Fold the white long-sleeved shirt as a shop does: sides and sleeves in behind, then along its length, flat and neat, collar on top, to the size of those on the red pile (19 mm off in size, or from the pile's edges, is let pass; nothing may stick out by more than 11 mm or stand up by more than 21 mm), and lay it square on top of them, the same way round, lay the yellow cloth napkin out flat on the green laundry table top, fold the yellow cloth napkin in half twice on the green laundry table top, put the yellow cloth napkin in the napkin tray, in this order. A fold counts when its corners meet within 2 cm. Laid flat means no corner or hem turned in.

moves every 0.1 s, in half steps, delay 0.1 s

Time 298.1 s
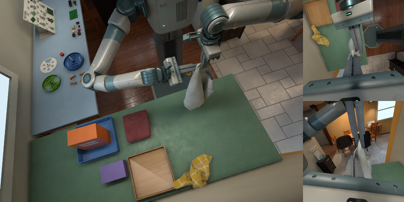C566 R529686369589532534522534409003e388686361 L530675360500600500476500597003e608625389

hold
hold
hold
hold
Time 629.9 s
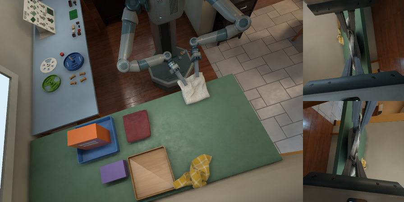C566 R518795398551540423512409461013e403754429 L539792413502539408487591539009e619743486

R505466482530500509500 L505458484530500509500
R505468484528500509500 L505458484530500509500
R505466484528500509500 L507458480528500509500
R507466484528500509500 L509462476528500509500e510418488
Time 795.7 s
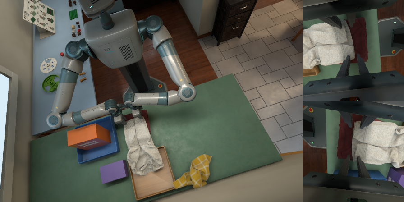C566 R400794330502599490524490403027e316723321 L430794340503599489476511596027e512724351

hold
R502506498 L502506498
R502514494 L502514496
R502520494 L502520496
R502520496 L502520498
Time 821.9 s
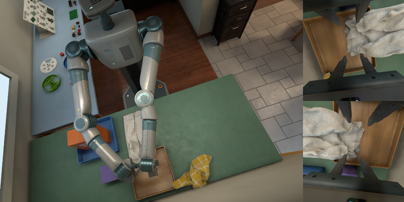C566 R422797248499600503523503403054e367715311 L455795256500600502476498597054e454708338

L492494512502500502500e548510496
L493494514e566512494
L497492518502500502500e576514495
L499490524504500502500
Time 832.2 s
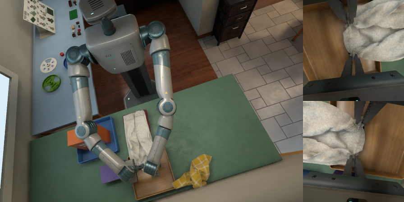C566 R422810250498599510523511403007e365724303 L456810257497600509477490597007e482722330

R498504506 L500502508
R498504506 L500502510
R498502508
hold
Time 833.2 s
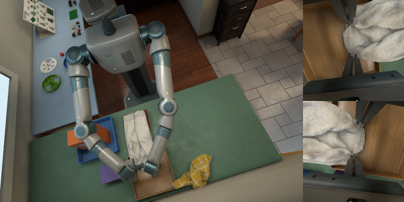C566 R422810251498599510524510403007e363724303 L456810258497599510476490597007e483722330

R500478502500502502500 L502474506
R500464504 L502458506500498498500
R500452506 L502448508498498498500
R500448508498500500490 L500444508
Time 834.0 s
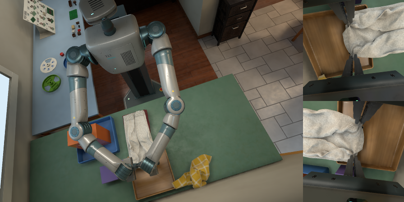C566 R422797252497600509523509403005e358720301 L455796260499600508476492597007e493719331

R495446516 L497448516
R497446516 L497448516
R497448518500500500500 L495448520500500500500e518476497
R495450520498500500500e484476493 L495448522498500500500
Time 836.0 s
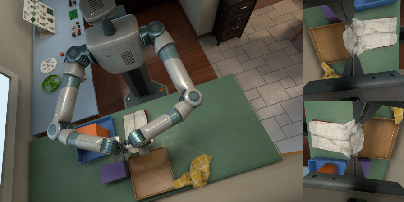C566 R416759275499600501523501403005e337705299 L450758283501600500476500597007e515705334

R490470548498500500500e478458499 L492470548
R490474548 L494474548500500500500
R490476548 L494478548e516474505
R490482550 L492480550e516464503
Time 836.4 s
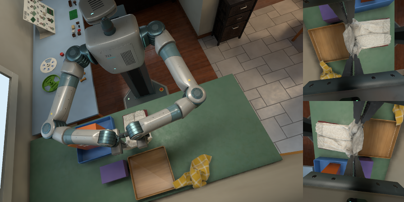C566 R415754283499600499523500403005e333700299 L448753290501600499476501597007e519700335

R490482550 L490480552
R490480550e488488502 L490478552
R490478548e484472501 L492478550
R490480544e482462501 L494480544
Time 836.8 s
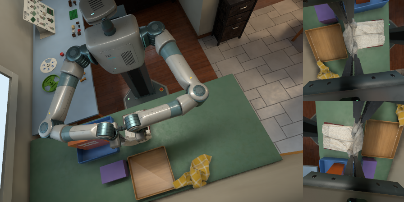C566 R413751291499600499523500403005e330698300 L446750299501600499476501597007e522695335

R491484536 L495486536
R493490526 L495490526
R495494516 L495494516
hold
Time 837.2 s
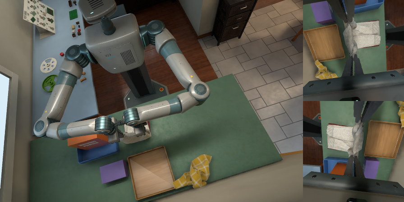C566 R411749296499600500523500403005e328693300 L446748304501600499476501597007e523694336

hold
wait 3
L500500500
R502498502
L500500500
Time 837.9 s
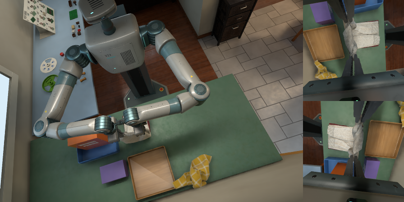C566 R411748297499600500523500403005e327693300 L445748305501600500476501597007e523694336

hold
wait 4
L502498502
R502498500 L502498500 B499500500
R502498498 L502498496 B498500500
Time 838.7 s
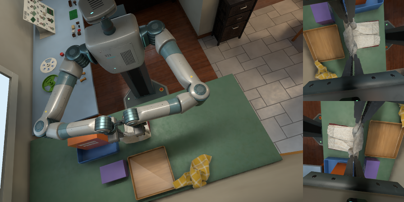C566 R411748297499600500523500403005e328693300 L445748304501600500476500597007e523694336

R502498494 L502498494 B496500500
R504496492 L504498492 B495499500
R504496490 L504498490 B494499500
R505496486 L505498486 B493500500
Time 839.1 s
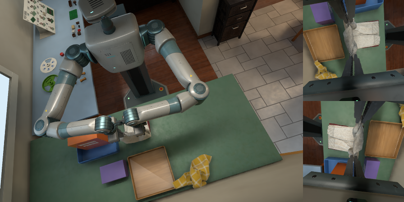C566 R411748297499600500523500403005e328693301 L445748305501600500476500597007e522694337

R507498482 L507498482 B492500500
R509498480 L509498482 B491499500
R509498478 L509498478 B489499500
R507498476 L509498476 B488499500
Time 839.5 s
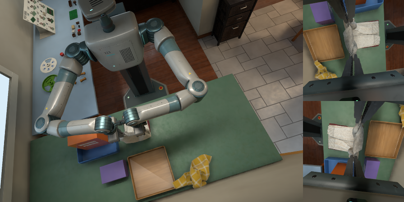C566 R411748297499600500523500403005e328693304 L445748305501600500476500597007e521693340

R509498476 L509496474 B488499500
R511498472 L511496472 B488499500
R513498468 L511498468 B487499500
R511498466 L511500468 B485499501
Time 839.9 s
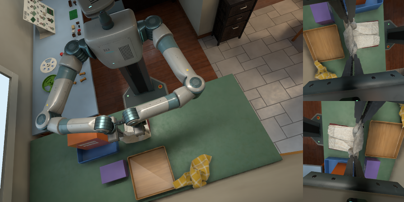C566 R411748297499600500523501403005e328693309 L445748305501600500476500597007e518693345

R511498466 L511498466 B485499501
R511496468 L513496468 B485499500
R513498464 L513498464 B484498500
R513498462 L513500462 B483498500
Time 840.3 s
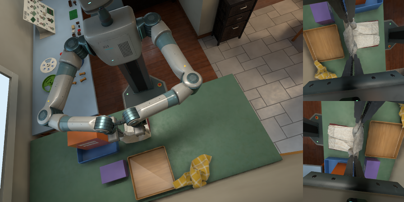C566 R411748297499600500523500403005e329693314 L445748305501600500476500597007e516693351

R513498462 L511498462 B483499500
R513498462 L511496462 B484499500
R515498463 L513498462 B484499500
R514498460 L516498461 B483499500
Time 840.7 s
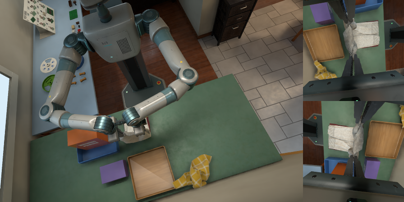C566 R411748297499600500523501403005e330692320 L445748305501600500476500597007e511692357

R511498462 L513498462 B483499500
R511496464 L513496464 B484498500
R511496464 L511498464 B484498500
R511498462 L513498462 B484499500
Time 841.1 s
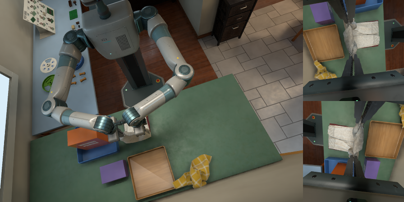C566 R411748297499600500524501403005e332692327 L445748305500600500476500597007e507691363

R513498464 L513498464 B484499500
R513498466 L513496466 B485499500
R511498468 L511498468 B486499501
R511498468 L511498468 B487499501
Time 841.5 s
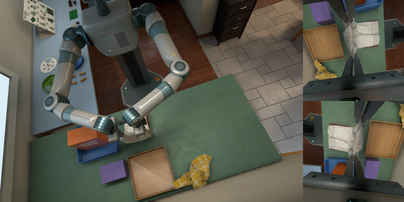C566 R411748297499600500523501403005e335691333 L445748305500600500475500597007e501691368

R511498470e530490497 L511498470 B487499500
R509498472 L511498472 B488499500
R509496476 L509498476 B489499500
R509496478 L509498478 B490499500
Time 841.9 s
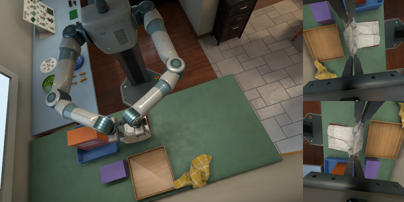C566 R411748297499600500524501403005e337690338 L446748304501600500475500597007e497690372

R507498480 L507498480 B491499500
R507498482 L507498482 B492499500
R507498486 L505498486 B493499500
R504498488 L504498488 B494500500
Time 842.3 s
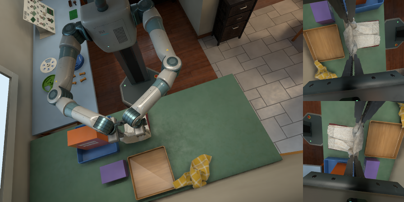C566 R411748296499600500524500403005e339689341 L446748304501600500475500597007e492689375

R504498492 L504498492 B496500500
R504498494 L504498494 B497500500
R502498496
L502498498
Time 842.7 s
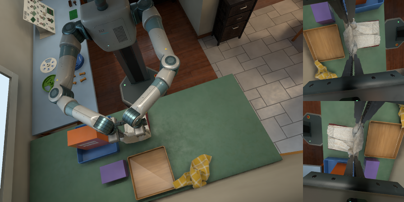C566 R412749296499600500524500403005e341689343 L446748304501600500475500597007e490689377

hold
hold
hold
hold
hold
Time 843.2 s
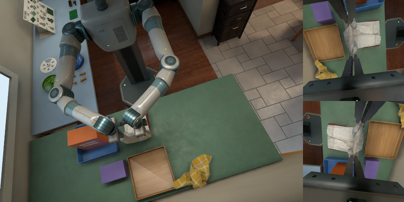C566 R412749296499600500524500403005e341689343 L446748303501600500475501597007e490689377

hold
R498500508498500500500 L500500508498500500500
R497502514494500498500 L497500514494500500500
R495504524488500498500 L495504522490500498500
R493506532484500495500 L491506532484500495500
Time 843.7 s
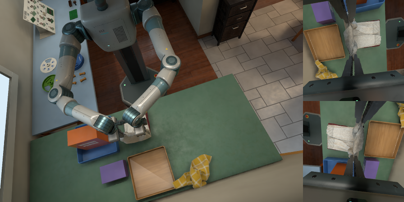C566 R411749297500600498524498403005e339689343 L446749304501600498475503597007e491689377

R493508538482500495500 L489512538482500495500
R491510538482500493500 L488512540480500497500
R493512538480500493500 L490514540480500497500
R493514538480500493500 L490516540480502497500
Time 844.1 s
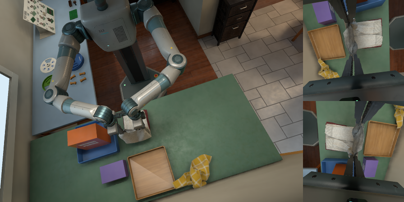C566 R410751303503599487523486404005e330692344 L444751310504599486476514596007e499692380

R493518538482500495500 L493518538480502495500
R493520536482500495500 L493518538482500495500
R493520536482498495500 L493518536482500495500
R491522534482500495500 L493522536484500497500
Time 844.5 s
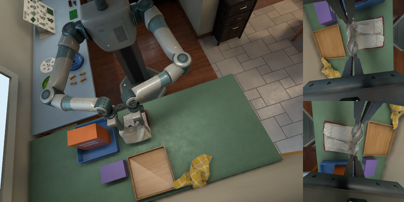C566 R409754309506597475523474406005e323695345 L442754316507596474477526594007e506695383

R491524534484500495500 L495524536484500497500
R491526532484500495500 L495526534484500497500
R493526532484500495500 L495526532484500495500
R495528532484500495500 L493528530484500495500
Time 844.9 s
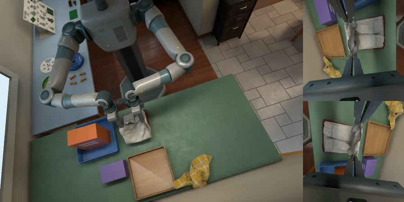C566 R407759314509593465522464409005e317699347 L442759322508593465477536590006e510699386

R495528532482500497500 L491530528484500495500
R493530532482500497500 L489528526484500495500
R493530530482500497500 L489530528484500495500e502522506
R495528528484500495500 L491528528482500495500
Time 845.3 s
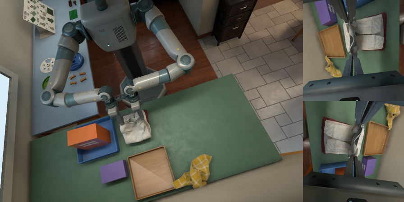C566 R406764319511589456521455413005e314704349 L440764326511589456478545586006e511704388

R497530528484500495500 L495528528482500497500
R497532526482500495500 L497530528482500497500
R495534526482500495500 L497532528484500495500
R495532526482500495500e494532510 L497532526484500495500
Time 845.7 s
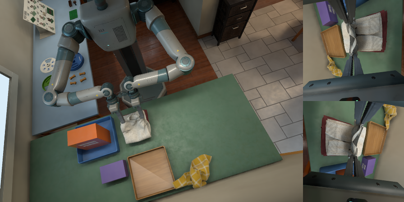C566 R405770324513584447520446418005e312709350 L439769331513584447479555581006e512708389

R491530526482500495500 L495534526484500495500
R491528526482500497500 L495534524482500495500
R491530526484500497500 L495534524482500495500
R495532524482500497500 L495534524482500495500
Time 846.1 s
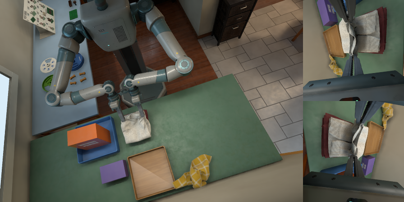C566 R404775328515578439518437425005e311715352 L438776335515577439481563575006e511715391

R495536524482500495500 L495534524482500495500
R495536524482500495500 L495534524482500495500
R495534524482500495500 L495532522482500497500
R495532522482500495500 L497530520484500497500
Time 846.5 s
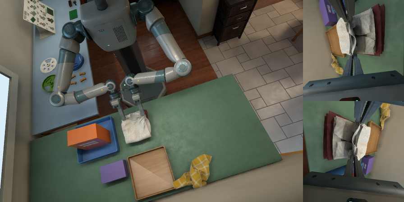C566 R403782331517571431517429431005e310723355 L437782339517570431483571568006e509722392

R497526516486500497500 L497524516486500497500
R498518512490500498500 L498516512490500498500
L498508508
hold
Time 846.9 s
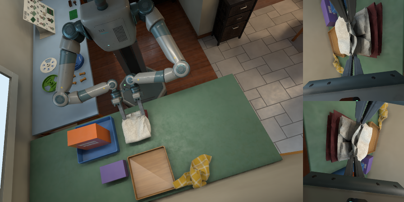C566 R402786334518565426515424437005e310730358 L437786341518564426484577562006e508728394

R500500502
hold
hold
R500498502
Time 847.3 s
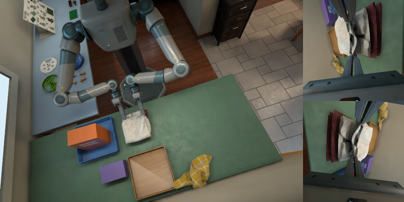C566 R402787334518565426515424437005e310730359 L436786341518564426484577562006e507729394

hold
R500498502498500500500 L502498502498500500500
R502498502496500500500 L504502504496500498500
R504500504492500500500 L508506508494500498500e502502502
R504504506488500498500 L510508512490502498500
R504508508486500497500 L509510514486502495500
R502510510484500497500 L507512516484500495500
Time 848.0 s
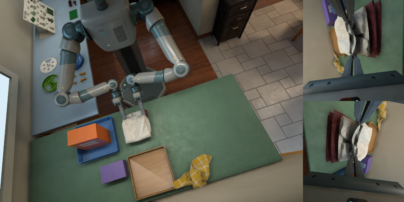C566 R402787334518562424515421440005e311732359 L437787342519562423485579560006e508729395

R502510510482498495500 L505514516484500495500
R500512512484498495500 L503514516484500495500
R498512512486500495500 L504510512486500497500
R498508510490500498500 L502506510490500498500
